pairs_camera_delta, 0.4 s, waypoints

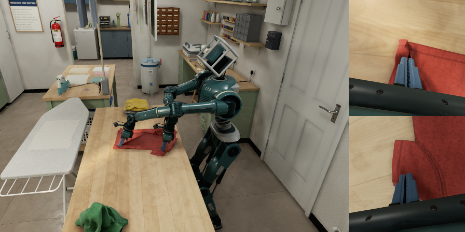R -73 210 1514, -28 91 32, -7 -35 93, 2. L -353 187 1562, -45 84 31, -8 -39 92, 2. Base. Camera 1790, 2 -89 -46

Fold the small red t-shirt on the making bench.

R: position x=+1 y=-38 z=+8 rotation rx=-11.8 ry=-2.3 rz=+7.1 grip=+3 | L: position x=+0 y=-16 z=+2 rotation rx=-5.1 ry=-0.3 rz=+0.3 grip=-1 | base forward=+0 left=+0 turn_left=+0.0
